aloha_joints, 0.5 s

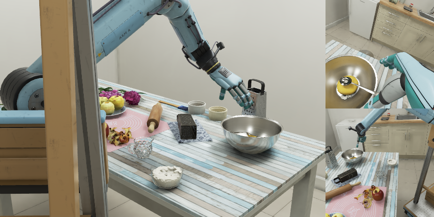R joints 54 53 23 80 105 -61 -35, 687 -639 224, 22 -26 -94, -69 -72 4, 96, tips 15 -12 123, 21 106 124, 4 106 126, -13 107 122, -28 103 103. Torso joints 725. Camera -662 -338 646, 95 -2 -32, -2 -100 0
[0.946, 0.920, 0.399, 1.392, 1.840, -1.061, -0.612, 1.00, 0.015, -0.012, 0.123, 0.021, 0.106, 0.124, 0.004, 0.106, 0.126, -0.013, 0.107, 0.122, -0.028, 0.103, 0.103, 0.725]

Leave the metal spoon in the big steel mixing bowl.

done
